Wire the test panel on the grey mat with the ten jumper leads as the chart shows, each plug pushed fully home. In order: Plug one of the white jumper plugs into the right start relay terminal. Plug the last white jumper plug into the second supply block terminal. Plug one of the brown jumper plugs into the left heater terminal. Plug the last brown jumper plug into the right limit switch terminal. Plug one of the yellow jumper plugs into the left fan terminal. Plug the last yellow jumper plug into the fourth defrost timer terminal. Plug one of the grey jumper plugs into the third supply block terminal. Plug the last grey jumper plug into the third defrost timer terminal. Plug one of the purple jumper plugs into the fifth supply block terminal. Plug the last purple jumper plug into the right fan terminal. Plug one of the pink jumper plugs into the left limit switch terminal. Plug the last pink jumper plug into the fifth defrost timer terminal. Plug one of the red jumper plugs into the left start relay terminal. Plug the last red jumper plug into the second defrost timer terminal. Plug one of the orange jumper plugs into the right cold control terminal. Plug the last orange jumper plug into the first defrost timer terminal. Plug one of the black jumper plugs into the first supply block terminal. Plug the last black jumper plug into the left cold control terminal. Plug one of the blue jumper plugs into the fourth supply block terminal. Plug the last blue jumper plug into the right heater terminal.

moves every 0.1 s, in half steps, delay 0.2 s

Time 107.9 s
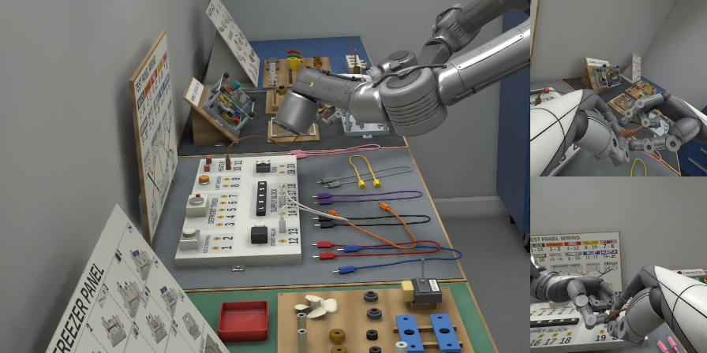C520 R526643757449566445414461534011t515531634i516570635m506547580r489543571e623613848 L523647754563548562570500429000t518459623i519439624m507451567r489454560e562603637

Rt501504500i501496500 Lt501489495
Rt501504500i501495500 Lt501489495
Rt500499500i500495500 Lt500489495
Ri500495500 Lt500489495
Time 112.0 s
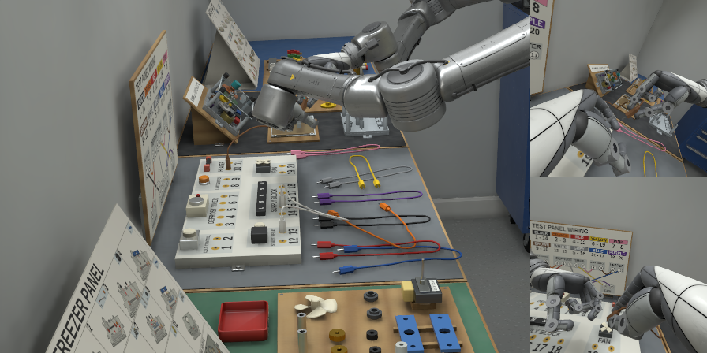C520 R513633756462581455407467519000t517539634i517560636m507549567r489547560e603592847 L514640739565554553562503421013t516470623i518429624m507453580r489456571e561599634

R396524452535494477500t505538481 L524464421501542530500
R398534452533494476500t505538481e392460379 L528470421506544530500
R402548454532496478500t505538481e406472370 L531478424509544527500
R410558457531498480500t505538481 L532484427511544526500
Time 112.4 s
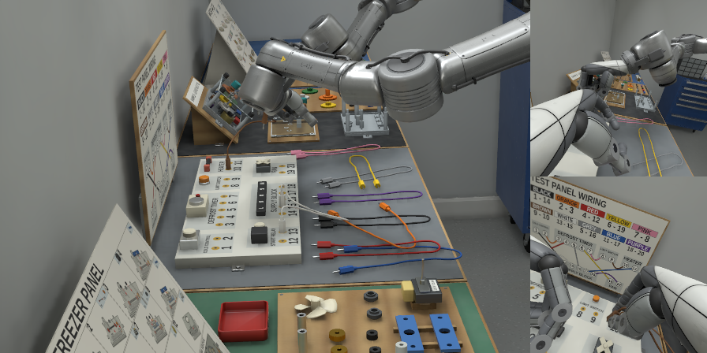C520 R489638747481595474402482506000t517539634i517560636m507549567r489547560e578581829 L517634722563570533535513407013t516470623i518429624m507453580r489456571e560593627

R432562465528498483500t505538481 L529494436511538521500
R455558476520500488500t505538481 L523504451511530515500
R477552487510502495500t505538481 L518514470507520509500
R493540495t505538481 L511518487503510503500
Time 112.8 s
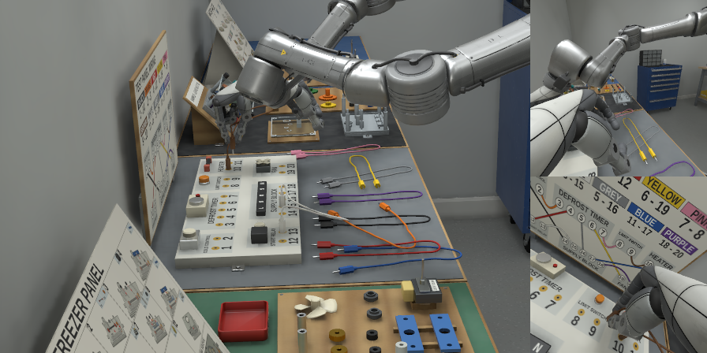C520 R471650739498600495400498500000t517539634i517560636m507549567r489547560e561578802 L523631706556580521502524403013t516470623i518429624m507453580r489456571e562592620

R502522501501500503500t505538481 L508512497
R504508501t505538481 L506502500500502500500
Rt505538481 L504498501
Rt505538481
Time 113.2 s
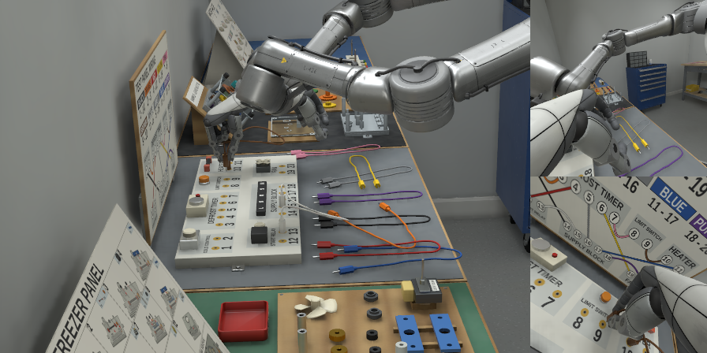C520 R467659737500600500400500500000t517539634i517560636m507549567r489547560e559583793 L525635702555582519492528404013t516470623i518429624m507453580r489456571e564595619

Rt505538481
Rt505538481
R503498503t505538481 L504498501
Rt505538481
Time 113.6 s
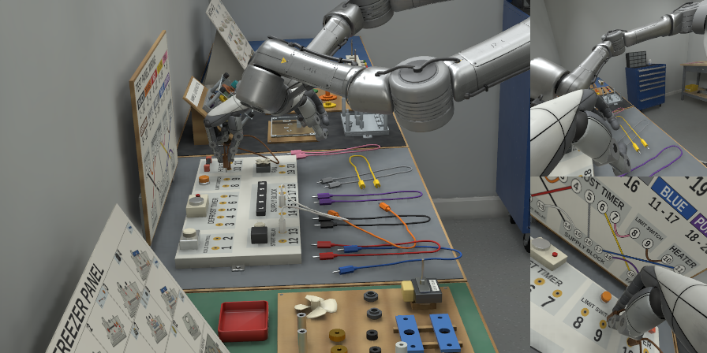C520 R467659737500600500400500500000t517539634i517560636m507549567r489547560e559583793 L525635702555582519492528404013t516470623i518429624m507453580r489456571e563595619

Rt505538481
Rt505538481
Rt505538481
Rt505538481
Rt505538481 Lt500501501i500498502
Rt505538481 Lt498508507i498489509
Rt505538481 Lt495523512i498474512
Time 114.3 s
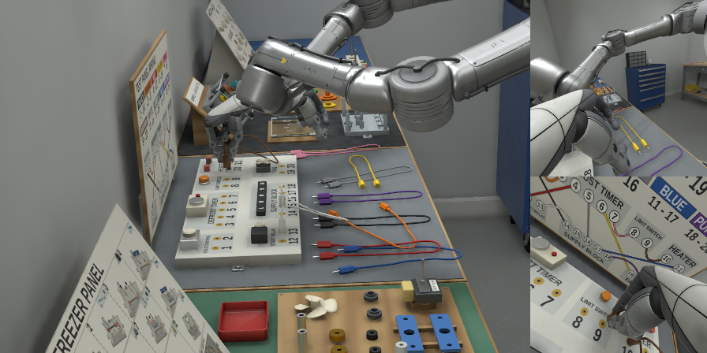C520 R467659737500600500400500501000t517539634i517560636m507549567r489547560e560583793 L525635702555582519492528404013t516470623i518429624m507453580r489456571e563595619

Rt505538481 Lt494532509i499468507
Rt505538481 Lt495530502i501475501
Rt505538481 Li500486498
Rt505538481 Li500495499
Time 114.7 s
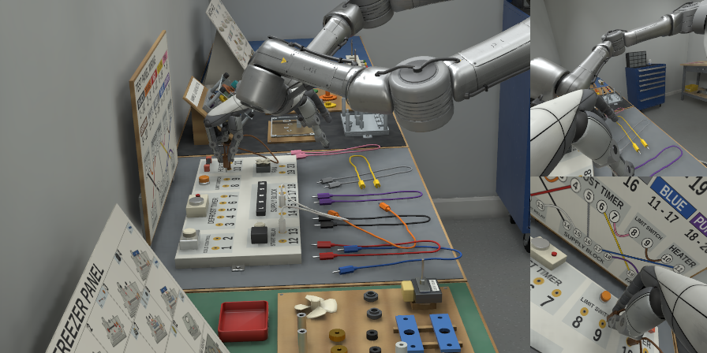C520 R467659737500600500400500501000t517539634i517560636m507549567r489547560e560583793 L525635702555582519492528404057t511497635i516396636m507453580r489456571e563595619

Rt505538481
Rt505538481 Lt500501500
R504504501497500501500t505538481 Lt500501500
R503514503493500502500t505538481
R502518505491500501500t505538481
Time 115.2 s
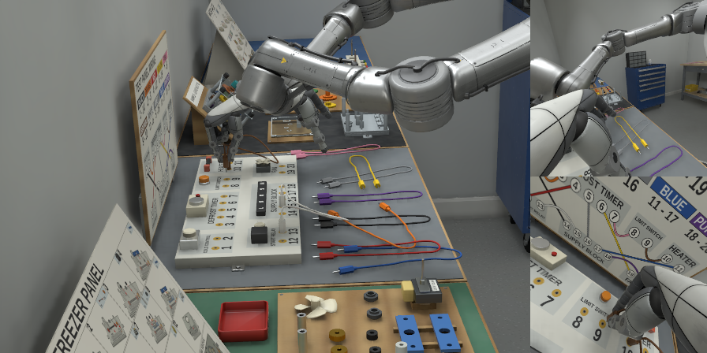C520 R467659737500600500400500501000t517539634i517560636m507549567r489547560e560583793 L525635702555582519492528404073t509510633i516388634m507453580r489456571e563595619

R503516503t505538481e499510491
R504510501t505538481
R503506499t505538481
R504506500t505538481
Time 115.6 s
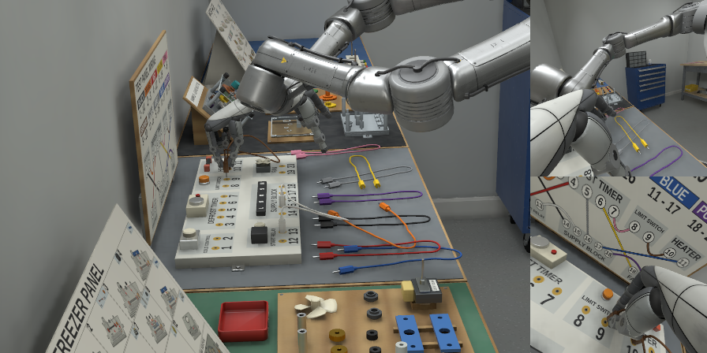C520 R467662738499600496400499501000t517539634i517560636m507549567r489547560e560585794 L525635702555582519492528404074t509510633i516388634m507453580r489456571e563595619

R504506500t505538481
Rt505538481
Rt505538481
Rt505538481 L502500501
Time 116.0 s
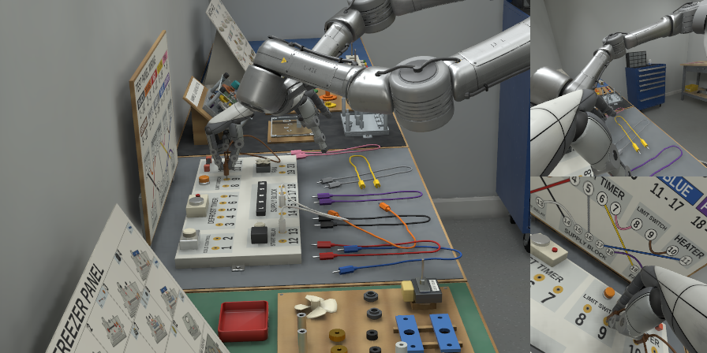C520 R467664738499600495400499501000t517539634i517560636m507549567r489547560e560586794 L525635702555582519492528404074t509510633i516388634m507453580r489456571e563595619

Rt505538481
Rt505538481
R502506501t505538481
R502512501t505538481
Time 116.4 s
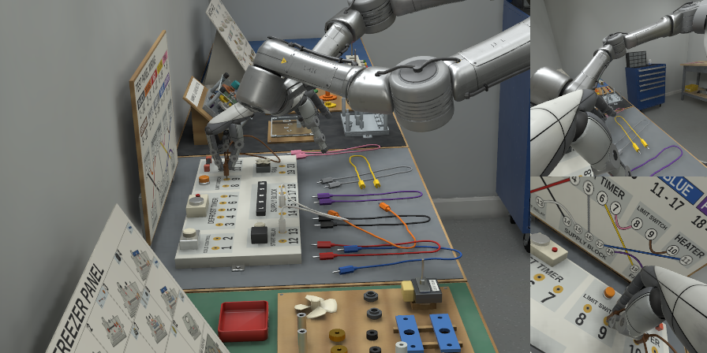C520 R467664738499600495400499501000t517539634i517560636m507549567r489547560e560586794 L525635702555582519492528404074t509510633i516388634m507453580r489456571e563595619

R504514500t505538481i508462478
R504516500t505538481 L502498501
R504518501t505538481
R504520501t505538481
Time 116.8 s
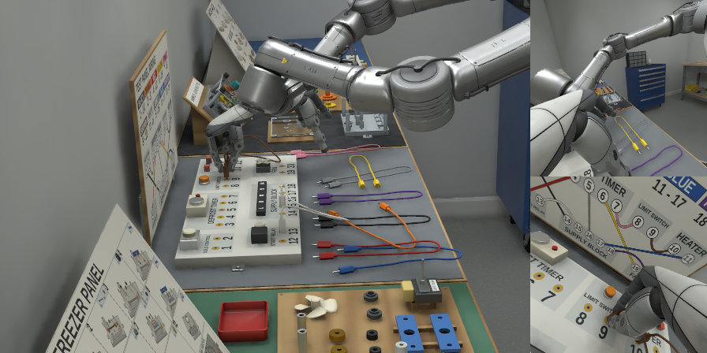C520 R467666738499600495400499501000t517539634i517560636m507549567r489547560e561587793 L525635702555582519492528404074t509510633i516388634m507453580r489456571e563595619

Rt505538481
Rt505538481
Rt505538481
R504510500t505538481
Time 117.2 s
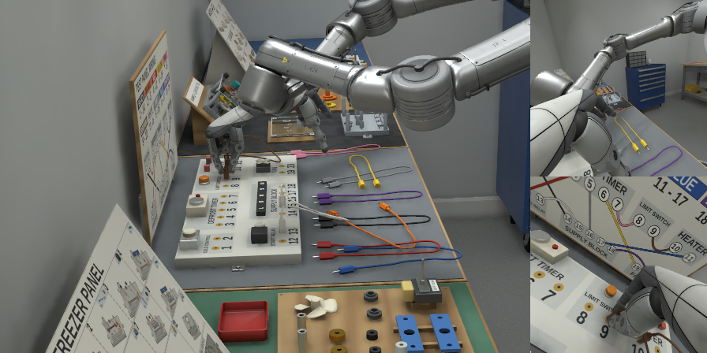C520 R467667738499600495400499500000t517539634i517560636m507549567r489547560e561588793 L525635702554582519492528404074t509510633i516388634m507453580r489456571e563595619

Rt505538481
Rt505538481
Rt505536483i508463480
R504506501t502518494i503481493
R504500501t500500499i501500500
R502498501t500499500i500500499
Ri500500499
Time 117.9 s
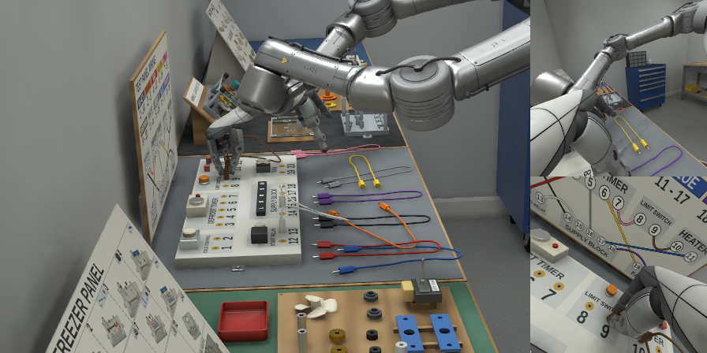C520 R467667738499600495400499500000t517539634i517560636m507549567r489547560e561588793 L525635702555582519492528404074t509510633i516388634m507453580r489456571e563595619

R504494500t500501500i500501500
R504492500t500500499
R504484500t499496500i499505500m500500501r500499501
R504474500t499493499i499508499m500499505r500498505
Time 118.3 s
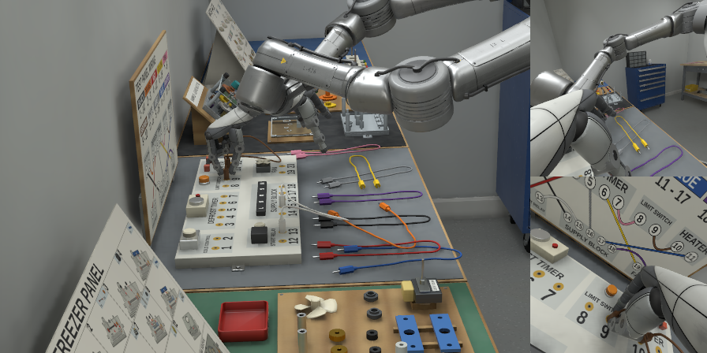C520 R467667738499600495400499501003t516536635i517562636m507549567r489547560e561588793 L525635702555582519492528404074t509510633i516388634m507453580r489456571e563595619

R502462501t499495500i499507499r500497507
R502448501t500499500i500503500m500499507r500498507
R502434501r500499506e492456503
R504424500m499501504
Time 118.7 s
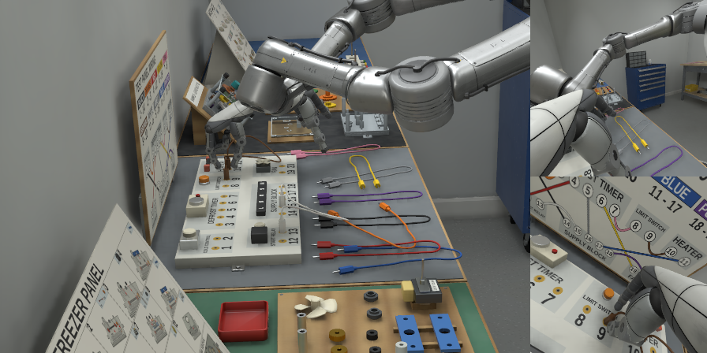C520 R467662738499600495400499500012t515530634i517569635m507548572r489545565e560585795 L525635702555582519492528404074t509510633i516388634m507453580r489456571e563595619

R504422501m499500502r500500502
R503430499m500500502r500500501
R502454501m500500502
R503478499m500500502
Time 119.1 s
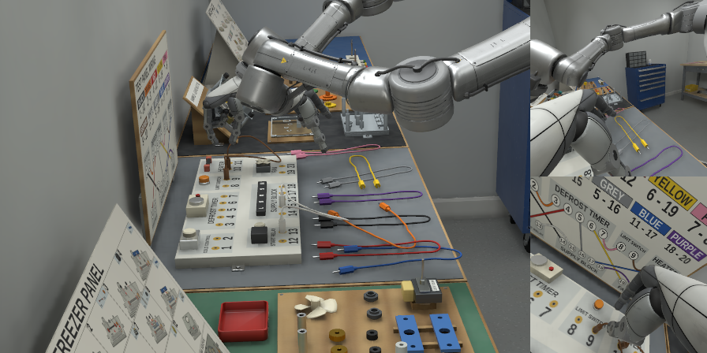C520 R467647738499600495400499500011t515531634i517570636m507548577r489543571e560575798 L525635702555582519492528404074t509510633i516388634m507453580r489456571e563595619

Rm500500502
hold
hold
Rt500499500i499503500
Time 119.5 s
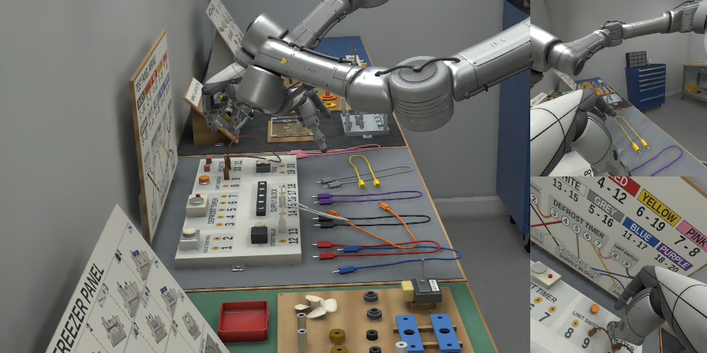C520 R467641738499600495400499500011t515531634i517570636m507547580r489543571e560572799 L525635702555582519492528404074t509510633i516388634m507453580r489456571e563595619

Rt498489502i498514502
Rt496475502i499528501
Rt495468500i500531499
Rt496471497i501527497
Ri501515497
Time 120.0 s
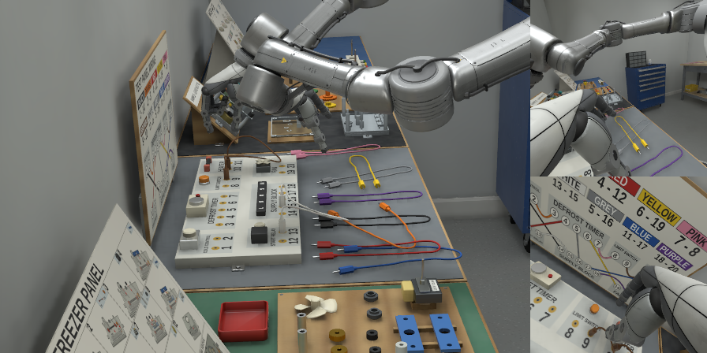C520 R467641738499600495400499500031t513519636i515586638m507547580r489543571e560572799 L525635702555582519492528404074t509510633i516388634m507453580r489456571e563595619

hold
hold
hold
hold
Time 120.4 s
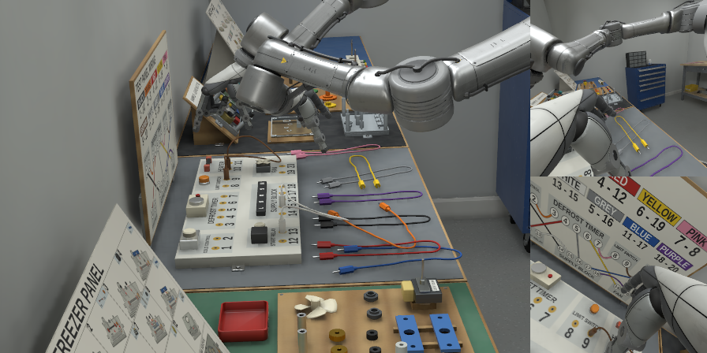C520 R467641738499600495400499500073t509491633i516612634m507547580r489543571e560572799 L525635702555582519492528404074t509510633i516388634m507453580r489456571e563595619

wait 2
R518488498t501502500i500495501 Lt500499500i500501500
R536482497t501506500i500491501 Lt501495501i500504501
R564490495496498500500t502509501i500489501e514494537 Lt501492501i500507501
R591506492492498499500t502509500i500490500e523502552 Lt501491501i500509501e495494509
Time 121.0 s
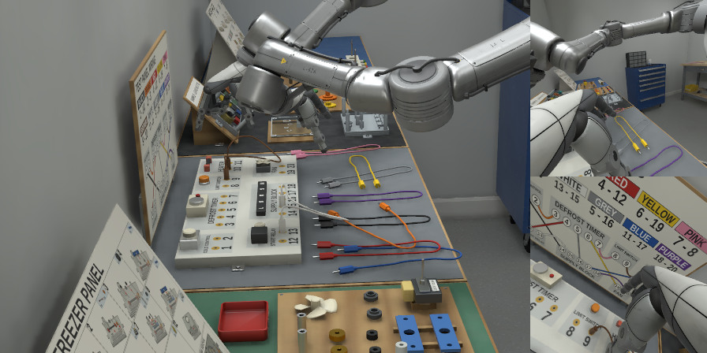C520 R469640737499600495400499501070t509492633i516609635m507547580r489543571e560571800 L525635702555582519492528404072t509509633i516389635m507453580r489456571e563595619

R608520492493498497500t502510500i500490498e527516553 Lt502490500i500510500
R615528491493496497500t502510498i500490495e532526555 Lt501491500i500510500
R618536489490496498500t502510494i500490492e531534548 Lt501492500i500510500
R618540488490498498500t503510491i500491490e532536545 Lt501491500i500510500
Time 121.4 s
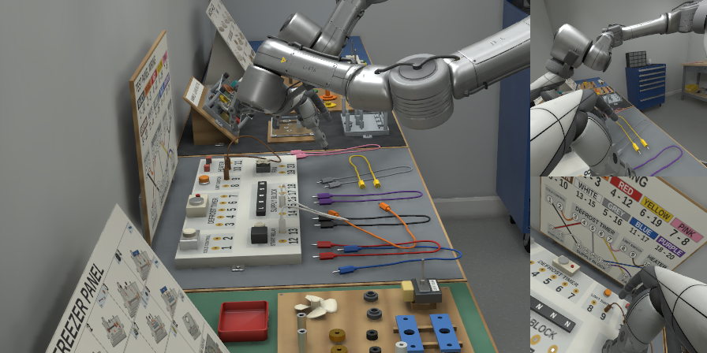C520 R489641736499600491400499499049t511505634i517594634m507547580r489543571e565571811 L525635702555582519492528404054t511497634i516401636m507453580r489456571e563594619

R618542489491498496500t502509491i500491494 Lt502491500i500510500
R616546489491496496500t502509494i501491497 Lt501491500i500510500
R613548490491496496500t502509498i501490500 Lt501491500i500511500
R614552488491496496500i500495500e536556524 Lt501492500i500511500
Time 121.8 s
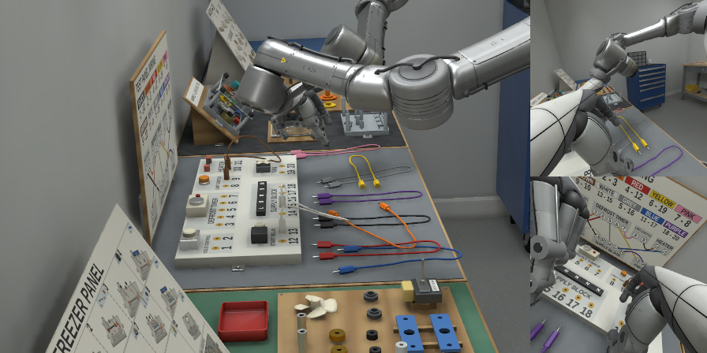C520 R514650733499599484400499498029t514518624i517581624m507547580r489543571e573579822 L525635702555582519492528404036t513486634i516415636m507453580r489456571e563594619

R608554488491496496500t501504500i501495500e535556520 Lt501493500i500511500
R598554490492496499500t501504500e537558516 Lt501492500i500506500
R574548492494498498500i500498500 Li500502500
R547538495496498499500t500501500i500499500 Lt500493498i501510497m500500499r500500499
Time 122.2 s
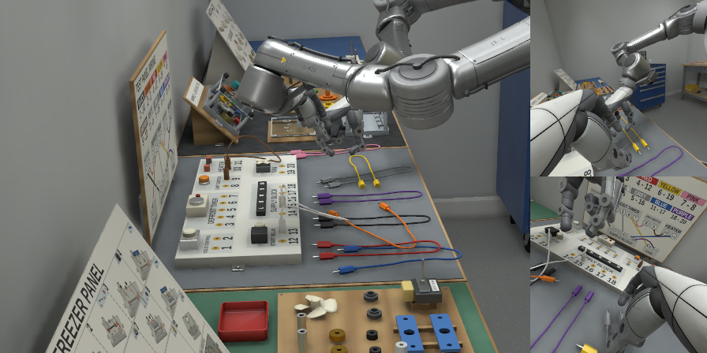C520 R537661731501597477400500495018t516526622i518572624m507547580r489543571e581592829 L525635702555582519492528404020t514476634i516428636m507453580r489456571e563594619

R525522497t500503499i500496499m500500499r500500499 Lt500499500i500502500m500500501r500501500
Rt500502500i500499500m500500501r500500501 Lt500498500m500500501r500501500
R503500499i500501500m500500501r500500501 Lt501491498i501506498m500500499r500500499
Rt500501500 Lt500498500i499499500m500501500r500499500
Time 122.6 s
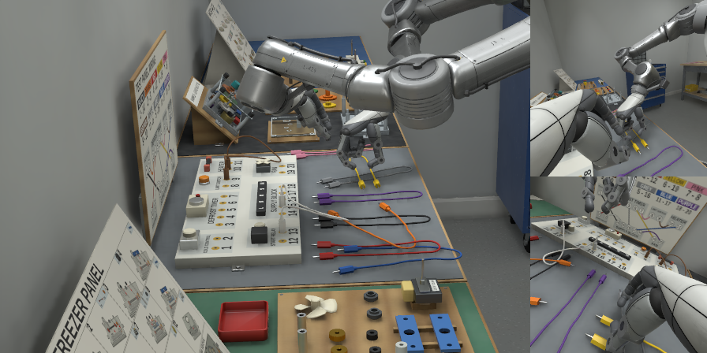C520 R546668730501597475400500494013t516529622i518569623m507547579r489543571e586600830 L525635702555582519492528404011t515470634i517433635m507453580r489457571e563594619

Lm500500501
Lm500500501r500500501
Li500498500
Li500499500
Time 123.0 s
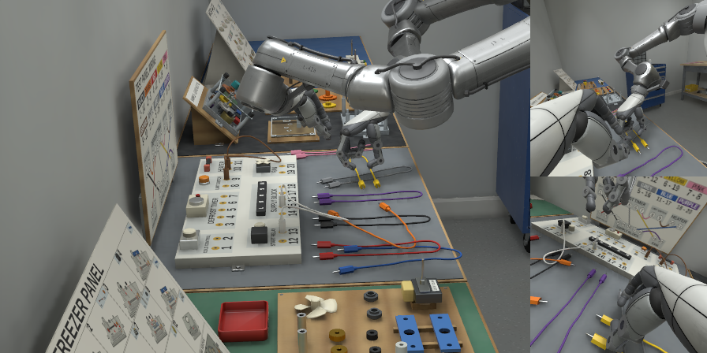C520 R546668730502597475400500494013t516530622i518571624m507547581r489543572e586600830 L525635702555582519492528404009t516468634i516432635m507453581r489456571e563594619

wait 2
R502512490500502500500t500503500i500497500
R501524481t500502499i500498499m500500499r500500499
R501528481500502500500t500505499i500495498m500500498r500500498
R501526487t500502500i500498500m499500500r500500499
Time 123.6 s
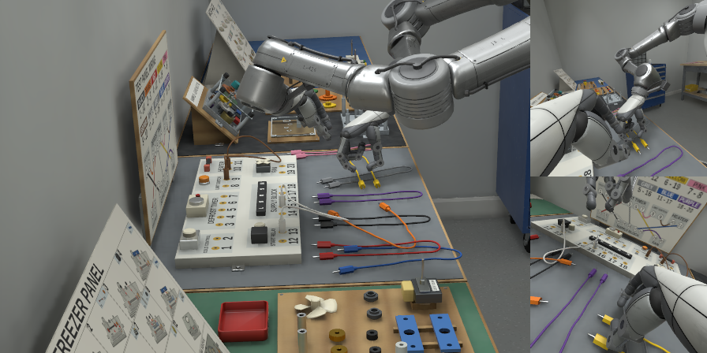C520 R546670729502597474400500495010t517532622i518570624m507547581r489543572e586602829 L525635702555582519492528404010t515468634i517431635m507453581r489457572e563594619

R502522494t500501500i500499500e499514491
R503516499t500505499i501495499m500500498r500500498e500508496
R499512497t500500501i500500501m500500501r500500501e500506496
R494512498t500503499i500497499m501500500r500501500e498504495
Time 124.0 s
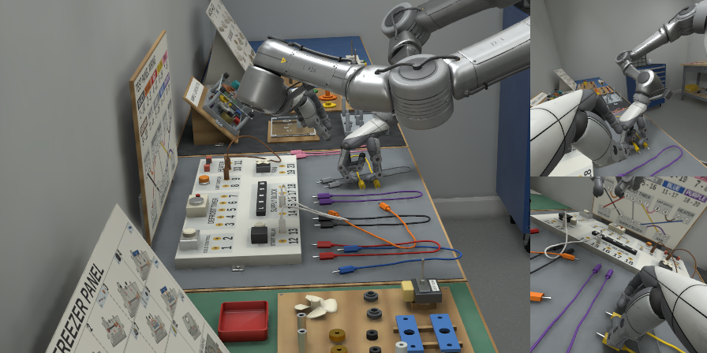C520 R545675727501597475400500495006t517534622i518567623m506547580r489543570e586607826 L525635702555582519492528404010t515468634i517431635m507453581r489457572e563594619

R492508499t499498501i499502501m500500502r500500502
R494506500500502500500
R496508500
Rt500498500
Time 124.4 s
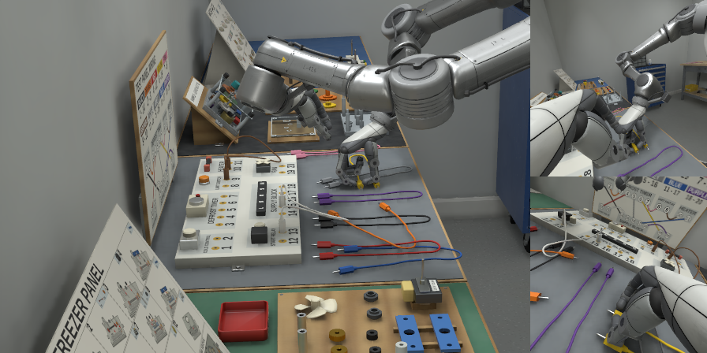C520 R544677726502597474400500496004t517536622i518566623m507547580r489544571e586607825 L525635702555582519492528404010t515468634i517431635m507453581r489457572e563594619

R502508501499500502500t500499500
R502508501
hold
hold
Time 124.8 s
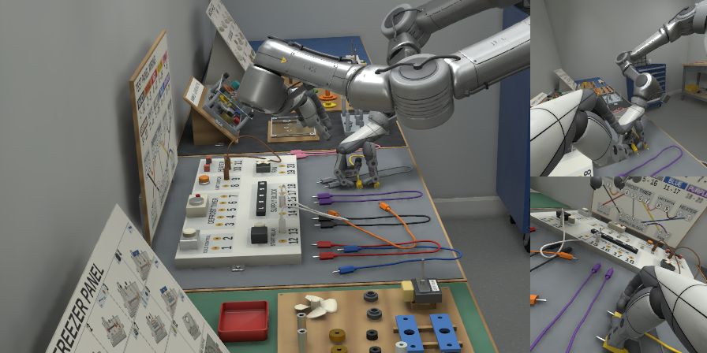C520 R543677726502597474400501496007t517534622i518567624m507547580r489543572e586607825 L525635702555582519492528404010t515468634i517431635m507453581r489457572e563594619

hold
Rt501503500i501496500
Rt501505500i501495500
Rt501505500i501495500
Rt500499500i500495500
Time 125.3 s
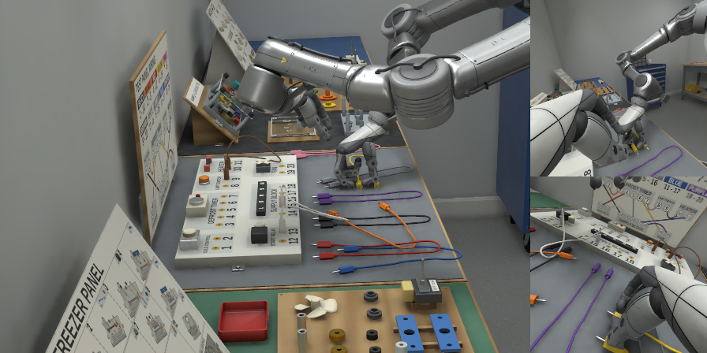C520 R543677726502597474400501496005t517535623i519565624m507547580r489543572e585607825 L525635702555582519492528404010t515468634i517431635m507453581r489457572e563594619

Rt500498500i500495500
Rt500503499i500498499
Rt501508498i501497497m500500498r500500498
Rt501507498m500500497r500500497
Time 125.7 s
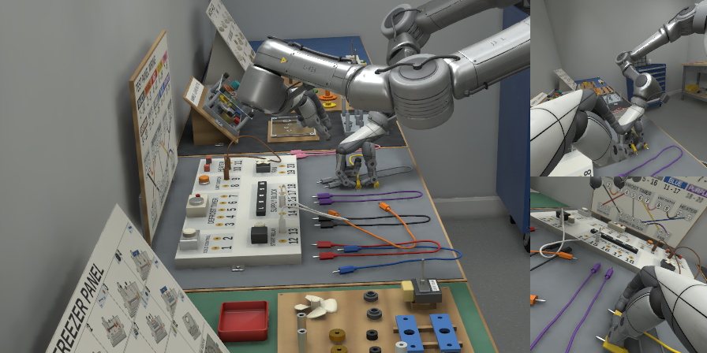C520 R543677726502597474400501496001t517536622i519561625m507547580r489543572e586607825 L525635702555582519492528404010t515468634i517431635m507453581r489457572e563594619

Ri500496498m500500496r500500497
Rt500505498i500495498m500500497r500500497
Rt500506498i501494498m500500497r500500497
Rt500507498i501493497m500500497r500500497
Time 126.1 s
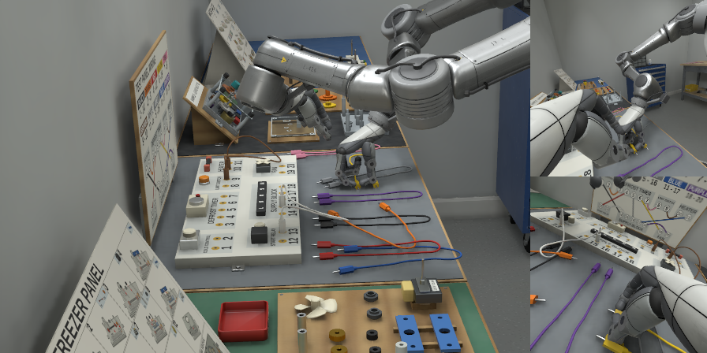C520 R543677726502597474400501496000t518539622i519561623m507547577r489544568e586607825 L525635702555582519492528404010t515468634i517431635m507453581r489457572e563594619

Rt500508498m500500497r500500497
Rt500508497i501492497m500500497r500501497
Rt501509496i502491496m500500497
Rt501509496m500500497r500501498
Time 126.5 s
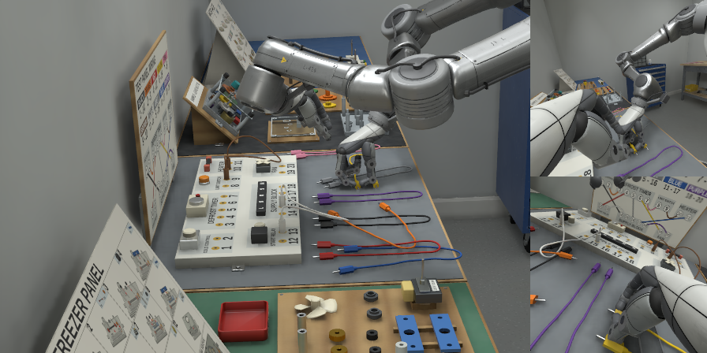C520 R543677726502597474400501496000t518540622i519561623m507547573r489544564e586607825 L525635702555582519492528404010t515468634i517431635m507453581r489457572e563594619

Rt501509497m500501498r500501498
Rt500509497m500501498
Rt500509497m500501498r500501498
Rt500509497r500501499
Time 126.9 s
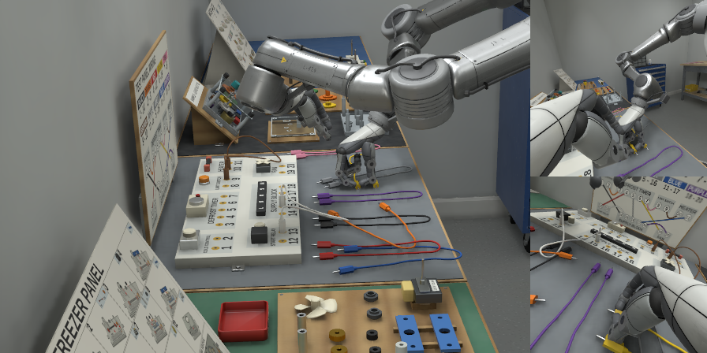C520 R543678726502597474400501496000t518540622i520561623m507548569r489545562e586607825 L525635702555582519492528404010t515468634i517431635m507453581r489457572e563594619

Rt500509497
Rt500509496
R504502500t501515493i502486492m500500501
R504496500t501516493i502485492r500500501
R503486499t501517492i503484491
R503474499502496501500t502518492i504483491
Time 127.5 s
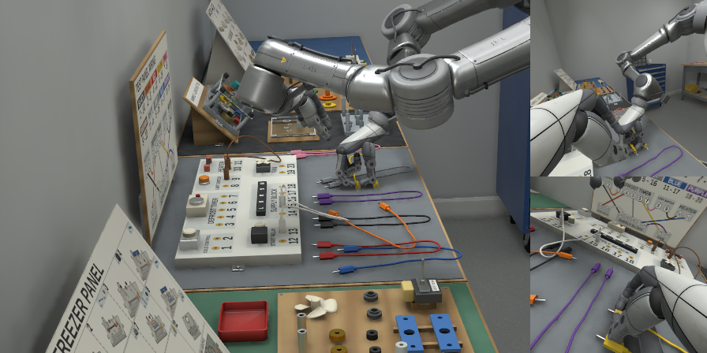C520 R543677726502597474400501496000t518540622i519561623m507548568r489546560e586607825 L525635702555582519492528404010t515468634i517431635m507453581r489457572e563594619

R503472499508486501500t501512495i502488494m500501499r500500499
R503478499515476501500t501510496i502491496e472456496
R499480497520466503500t501510496e465446491
R501480496523458507500t501511495i502490495e464440488
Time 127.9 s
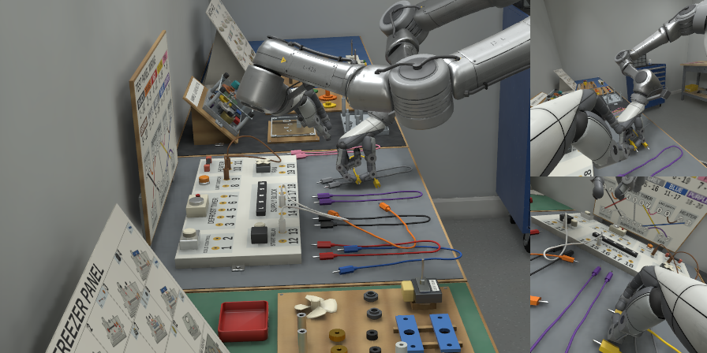C520 R543674726502597477400500491000t518540622i519561623m507548568r489546561e584604826 L525635702555582519492528404010t515468634i517431635m507453581r489457572e563594619

R503478497525454507500t501513495i502488494e466440487
R503478497526454510500t500511495i501490495e471446487
R505478498524454511500t501513495i502488494e475450486
R506480500523454513500t501511495i502490495e477450487
